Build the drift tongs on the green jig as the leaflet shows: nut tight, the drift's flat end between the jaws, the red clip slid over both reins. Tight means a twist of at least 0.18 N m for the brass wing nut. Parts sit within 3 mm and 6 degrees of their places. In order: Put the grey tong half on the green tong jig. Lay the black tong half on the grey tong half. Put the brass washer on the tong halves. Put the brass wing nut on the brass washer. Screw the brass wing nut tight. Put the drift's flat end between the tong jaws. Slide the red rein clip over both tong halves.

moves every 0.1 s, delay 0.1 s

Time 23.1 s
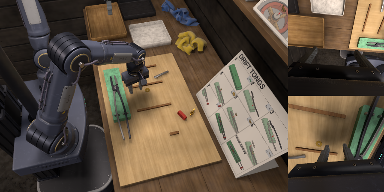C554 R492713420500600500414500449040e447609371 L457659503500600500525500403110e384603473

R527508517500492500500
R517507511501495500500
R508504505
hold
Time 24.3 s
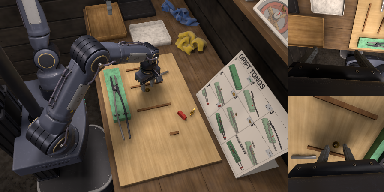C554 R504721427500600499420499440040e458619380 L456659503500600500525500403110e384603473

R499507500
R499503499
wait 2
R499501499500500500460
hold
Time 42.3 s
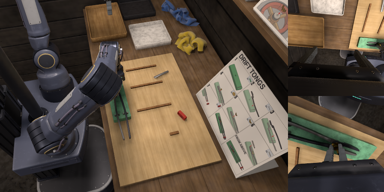C554 R465713423500600501445499583013e468619354 L456659502500600500525500403110e384604473

R499501498500559500500
R499501498500559500500
R499501499500559500500
R499501498500559500500
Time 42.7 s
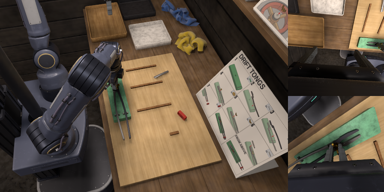C554 R465713424500600501532499595013e461614356 L456659503500600500525500403110e384604473

R500501498500559500500
R500501498500560500500
R500501498500559500500
R499500499500559500500
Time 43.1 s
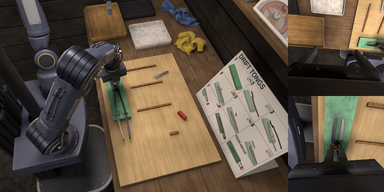C554 R465713424501600500594499534013e454610360 L456659503500600500525500403110e384604473

R499500499500559500500
R499500499500559500500
R499500499500559500500
R499500499501558500500
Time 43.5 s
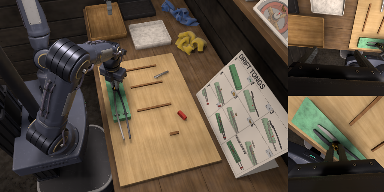C554 R466713424501600500585499447013e447607364 L456659503500600500525500403110e384604473

R499500499501559500500
R499500499500558500500
R500500499500558500500
R500500499501558500500
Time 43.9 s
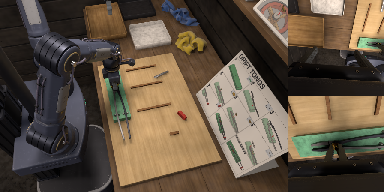C554 R466713423500600499512499401013e440605368 L456659503500600500525500403110e384604473

R500500499500559500500
R499500499500559500500
R499500499500558500500
R500500499500558500500
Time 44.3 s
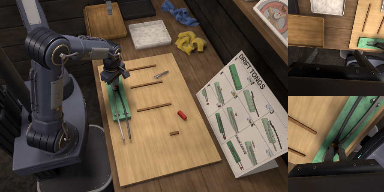C554 R466713423500600500430500429013e433605373 L456659503500600500525500403110e384604473

R500500499500559500500
R500500499500555499500
R499500499500534499500
hold
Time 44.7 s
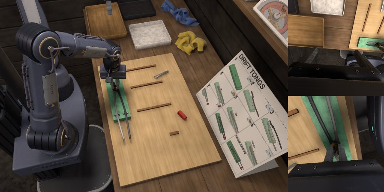C554 R465713423499600500400499508013e424605379 L456659503500600500525500403110e384604473

hold
R500500499500500500500
R500500499500500500535
hold
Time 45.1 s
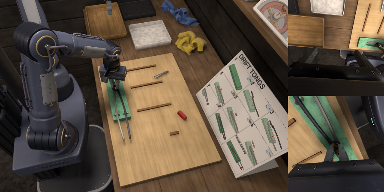C554 R465713423500600500402500518013e423606379 L456659503500600500525500403110e384604473

hold
hold
hold
hold
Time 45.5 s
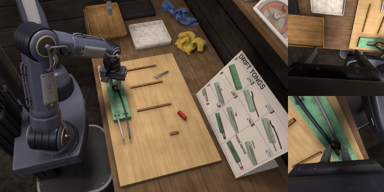C554 R466713423500600500402500518034e423606379 L456659503500600500525500403110e384604473

hold
hold
R499499499501496500500
R499499498501475500500
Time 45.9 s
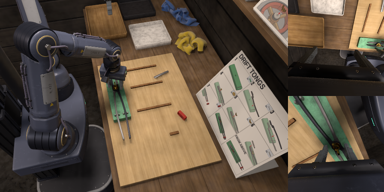C554 R466713423500600500402500517048e423606379 L456659503500600500525500403110e384604473

R499499498500453500500
R499499499500444500500
R499498499500442500500
R499498499500441500500
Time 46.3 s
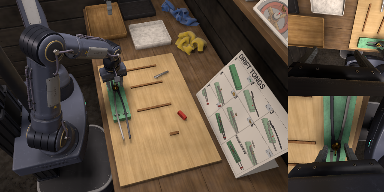C554 R466713423500600500413499450048e429605375 L456659503500600500525500403110e384604473

R500499499500441500500
R500500499500442500500
R499499499500441500500
R499499499500441500500
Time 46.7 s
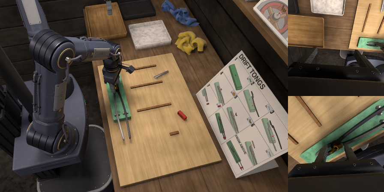C554 R466713423500600499485499401048e437605370 L456659503500600500525500403110e384604473

R500500499500442500500
R499500498500443500500
R499499498500442500500
R499499499500441500500
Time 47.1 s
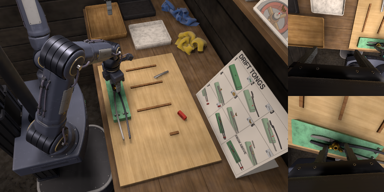C554 R466713423501600500568499427048e444606365 L456659503500600500525500403110e384604473

R499499500500442500500
R500499499500442500500
R500499499500442500500
R499499499500441500500
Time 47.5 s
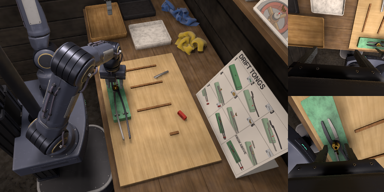C554 R466713423501600500600499508048e451609361 L456659503500600500525500403110e384604473

R499500499500442500500
R499500499500441500500
R500499499500441500500
R500499499500441500500
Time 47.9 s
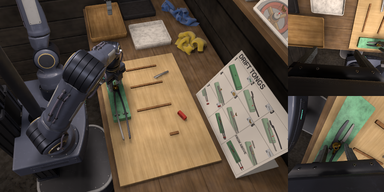C554 R465713424500600500556500583048e459612357 L456659503500600500525500403110e384604473

R499499499500441500500
R499499499500441500500
R499499499500443500500
R499500499500441500500
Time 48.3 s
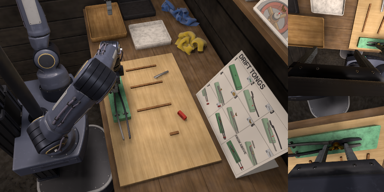C554 R465712423500600500471500596048e465616354 L456659503500600500525500403110e384604473

R499500499500441500500
R499499499500442500500
R499499499500445500460
R499500499501467500460
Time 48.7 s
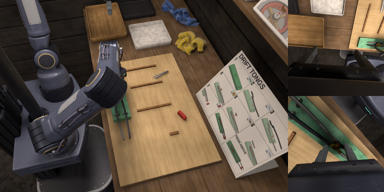C554 R465712423500600500407500537048e472622352 L456659502500600500525500403110e384604473

R500500499501488500460
R499499499500499500500
hold
R500499500500500500464
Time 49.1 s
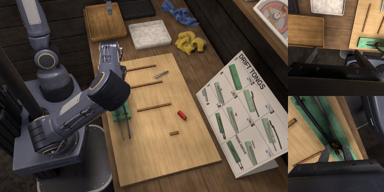C554 R465712423500600500402500518028e475624351 L456659502500600500525500403110e384604473

R500500500500500500500
hold
R499500499500505500500
R500500499500525500500
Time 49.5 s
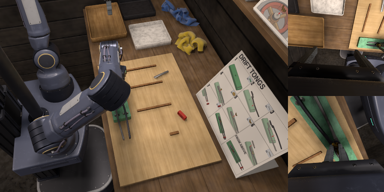C554 R465712423500600500402500519013e475624351 L456659502500600500525500403110e384604473

R500500499500547500500
R500500499500557500500
R500500499500558499500
R500500499500559499500
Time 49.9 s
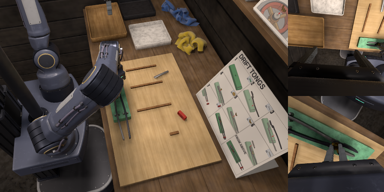C554 R465712423499600500437499578013e470620353 L456659502500600500525500403110e384604473

R500500499500559500500
R500500499500559500500
R500500499500558499500
R500500499500559499500
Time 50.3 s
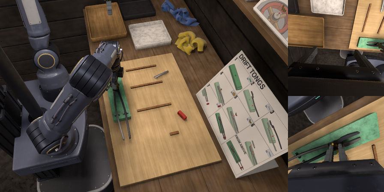C554 R465712424500600501521499598013e463615355 L456659503500600500525500403110e384604473

R500500499500560500500
R500500499500559500500
R500499498500558500500
R500500498500559500500
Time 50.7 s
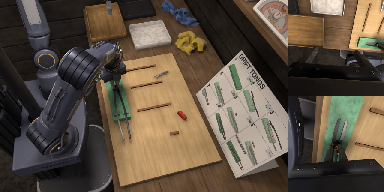C554 R465712424500600500590500544013e456611359 L456659503500600500525500403110e384604473

R499500499500559500500
R499500498500559500500
R499500498500558500500
R499500498500559500500
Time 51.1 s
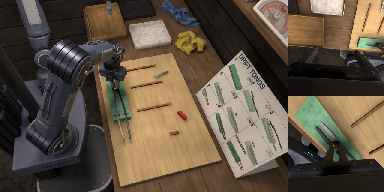C554 R466712424501600500591500458013e449608362 L456659503500600500525500403110e384604473

R499500498500559500500
R499500499500558500500
R499500499500559500500
R499500499501558500500
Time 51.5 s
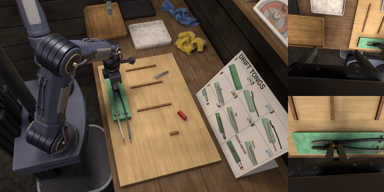C554 R466712423500600499522499402013e442606366 L456659503500600500525500403110e384604473

R499500499500558500500
R499500499500557500500
R499500500501558500500
R500500500500559500500
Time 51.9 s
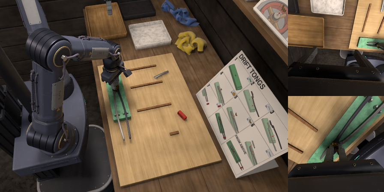C554 R466713423500600500438500421013e435605371 L456659503500600500525500403110e384604473

R500500500500559500500
R499500499500560500500
R499500499500555499500
R500499499500533499500
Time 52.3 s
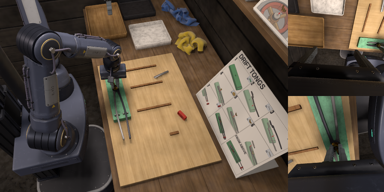C554 R465713423499600500400499499013e427605376 L456659503500600500525500403110e384604473

R500499499501511500500
hold
hold
R500499499500500499535
hold
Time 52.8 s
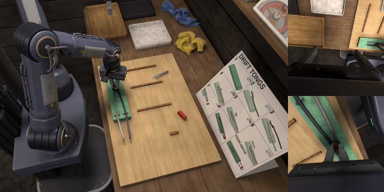C554 R465713423499600500402499518013e424605378 L456659503500600500525500403110e384604473

hold
hold
R499500499
hold
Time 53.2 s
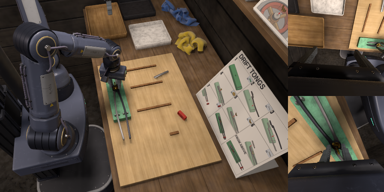C554 R466712423500600500402500518037e424605378 L456659503500600500525500403110e384604473

hold
R499499499
R499499499500486500500
R499499499500463500500
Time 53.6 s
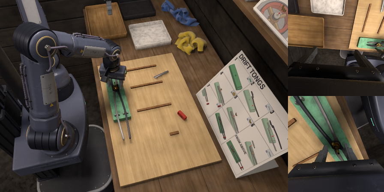C554 R465713423500600500401500516048e424605378 L456659503500600500525500403110e384604473

R499500499500447500500
R499500499500443500500
R500499499500442500500
R500499499500441500500
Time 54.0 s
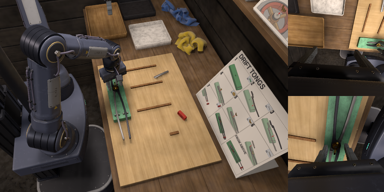C554 R466713423500600500419500441048e430605374 L456659503500600500525500403110e384604473

R499500499500441500500
R499499499500442500500
R500499499500441500500
R500499499500440500500
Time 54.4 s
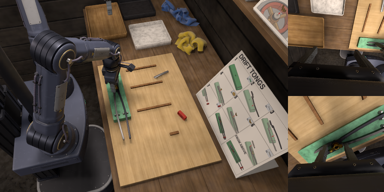C554 R466713424501600500496500400048e438605369 L456659503500600500525500403110e384604473

R499499499500441500500
R499500499500442500500
R499500499500442500500
R499500499500441500500
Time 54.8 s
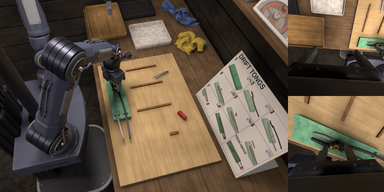C554 R466713424501600500576500435048e446607364 L456659503500600500525500403110e384604473

R499499499500441500500
R499499498500443500500
R500500499500442500500
R500500500500441500500
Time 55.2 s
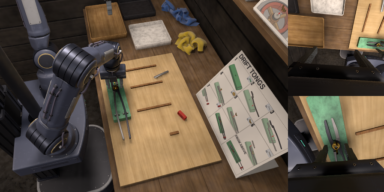C554 R465713424500600500598500519048e453609360 L456659503500600500525500403110e384604473

R500500499500442499500
R499500499500442499500
R499499499500442500500
R500499499500442500500
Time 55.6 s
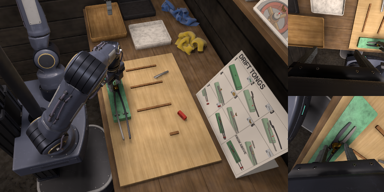C554 R465713424500600500546499589048e460613357 L456659503500600500525500403110e384604473

R500499499500442500500
R499499499500442500500
R499500499500441500500
R499500499500442500500
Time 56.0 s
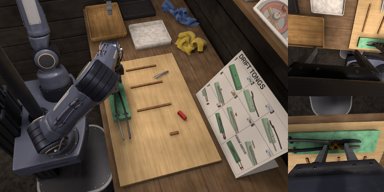C554 R465712424500600500460500592048e467617354 L456659503500600500525500403110e384604473

R499500499500442500500
R499499499500442500500
R499499499500456500460
R500500499501479500460
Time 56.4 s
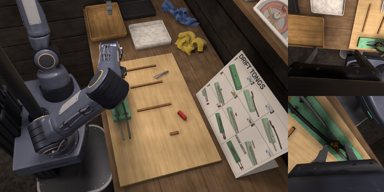C554 R465712423500600500404500528048e474623352 L456659502500600500525500403110e384604473

R499500499501494500460
R499499499500500500500
R500499499500501500460
hold
